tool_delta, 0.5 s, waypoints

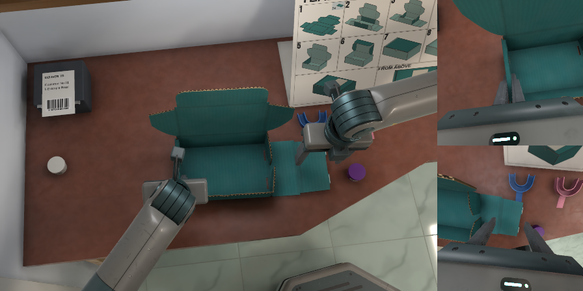R 230 1008 319, -5 100 0, 100 5 6, 80. L -90 1052 278, -3 91 41, 100 0 6, 9. Base. Camera 1072, 0 94 33, 100 0 0

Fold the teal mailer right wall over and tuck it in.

R501501530500500500500 L499500501500500500491 B500500500
